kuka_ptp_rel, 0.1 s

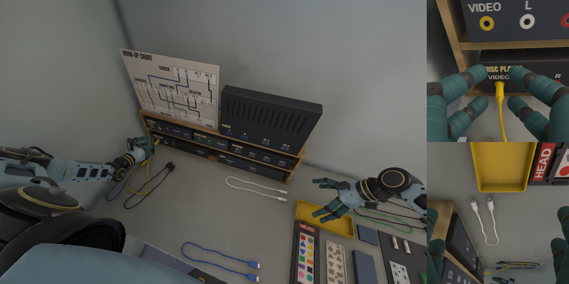R joints 63 46 -85 73 107 -62 -169, 515 -192 922, -4 50 -87, -100 -8 0, 112, tips 19 -66 131, 19 66 131, -19 66 131, -19 -66 131. L joints 20 72 -78 70 -86 -43 -96, 486 552 890, 96 12 -27, 10 -99 -6, 19, tips 18 17 131, 19 -18 131, -19 -18 131, -19 18 131. Torso joints 823. Base. Head 26 49. Camera 124 35 1521, 59 29 -75, 43 -90 0

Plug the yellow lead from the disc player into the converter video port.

L: PTP_REL {A1 -1.32, A2 1.23, A3 -0.04, A4 2.42, A5 2.32, A6 -1.42, A7 -1.64}
L: GRIP(19.1)
